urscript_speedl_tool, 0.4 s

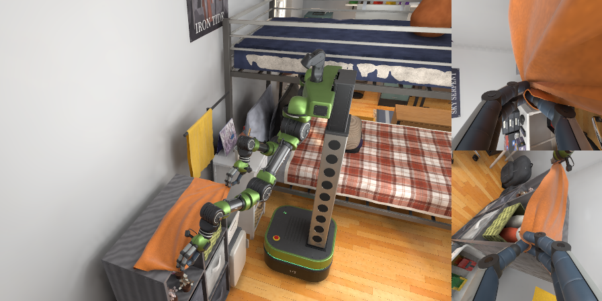R -15 1036 1277, -59 55 -59, -54 -81 -21, 0, tips 0 -4 145, 12 3 146, -12 4 147. L -207 1040 781, -62 35 -71, 23 94 26, 0, tips 0 4 145, 12 -4 146, -12 -3 146. Camera 1985, -2 54 84, 100 3 0

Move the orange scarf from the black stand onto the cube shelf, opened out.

speedl(in_tool([0.000, 0.000, 0.000, 0.00, 0.00, 0.00]), a=5) # right
rq_move(185) # right
set_thumb([0.000, -0.084, 0.023]) # right
set_index([0.000, 0.075, 0.015]) # right
set_middle([0.000, 0.074, 0.015]) # right
speedl(in_tool([0.000, 0.000, 0.000, 0.00, 0.00, 0.00]), a=5) # left
rq_move(186) # left
set_thumb([0.000, 0.083, 0.025]) # left
set_index([0.000, -0.073, 0.016]) # left
set_middle([0.000, -0.074, 0.016]) # left
